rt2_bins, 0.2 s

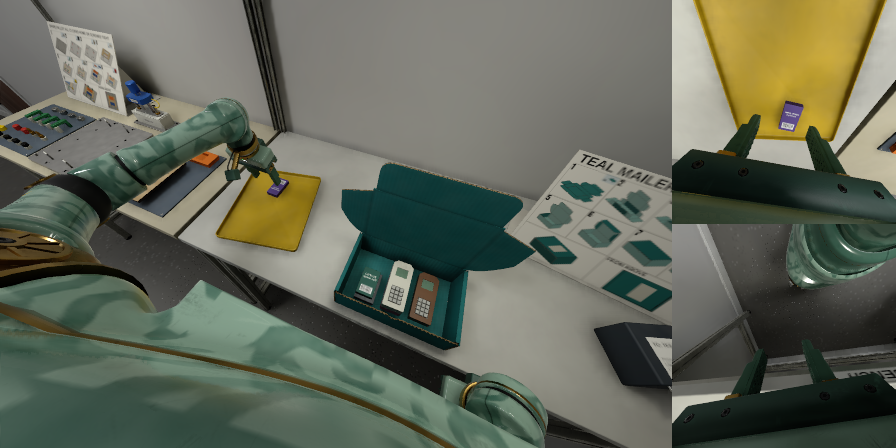R 184 -213 852, 9 -14 -99, 2 99 -14, 50. L 475 413 976, 24 -1 -97, 2 100 0, 64. Base. Head 24 55. Camera 107 29 1444, 52 23 -82, 40 -91 0

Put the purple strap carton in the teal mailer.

0 128 128 128 128 128 128 140 132 136 126 128 128 129 107 128 128 128 128 128
